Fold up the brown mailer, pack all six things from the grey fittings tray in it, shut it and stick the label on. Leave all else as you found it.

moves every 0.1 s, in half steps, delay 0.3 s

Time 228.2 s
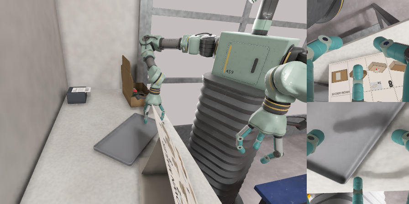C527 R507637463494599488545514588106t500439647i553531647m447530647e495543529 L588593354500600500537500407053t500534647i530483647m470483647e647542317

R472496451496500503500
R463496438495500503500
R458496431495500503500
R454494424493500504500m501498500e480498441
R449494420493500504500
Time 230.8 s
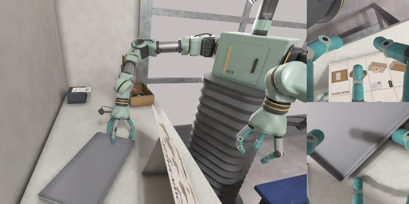C527 R469636414495593464513536592109t500437647i555531647m446531647e486545495 L588593354500600500537501407053t500534647i530483647m470483647e647542317

R492486481498542502500
R492492479498544502500i498499500
R492496479498540502500i499500500
R495506485498530500500
R498518492
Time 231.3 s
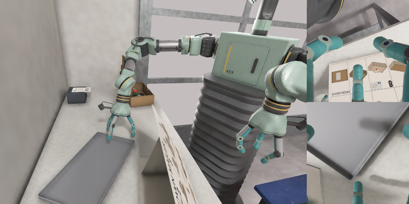C527 R468631413489593465529536589134t500425647i566537647m435538647e486542495 L588593354500600500537500407053t500534647i530483647m470483647e647542317

R504524497500504500500
R506522499500496500500
R511514496500484500500
R514506489500476500500
R506500480500472500500
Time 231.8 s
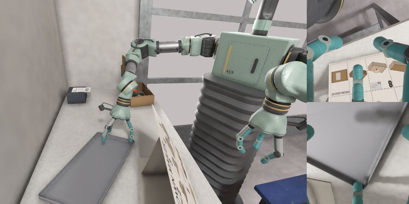C527 R466633410482593467545537581133t500425647i565537647m435538647e486545491 L588593354500600500537501407053t500534647i530483647m470483647e647542317

R496498470500476500500
R485496458498476500500e501500453
R480496449500476500500
R476496444500474502500i499498501
R478496439500472502500
